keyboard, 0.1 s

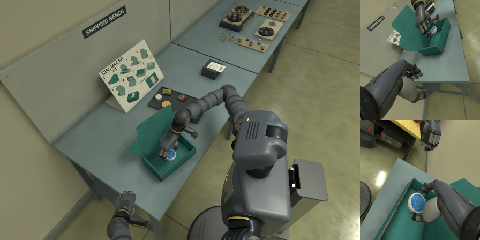R -59 1040 629, 1 100 0, -74 1 -67, 53, tips 15 13 124, 24 81 126, 6 79 125, -10 43 56, -22 41 51. L -216 1019 356, -10 98 17, -3 16 -99, 40, tips 14 -19 124, 21 -74 126, 4 -74 125, -13 -75 121, -27 -77 109. Base. Camera 1152, -1 77 63, 100 1 0

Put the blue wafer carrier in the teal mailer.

R> a3 f21 s2 x15 L> x1
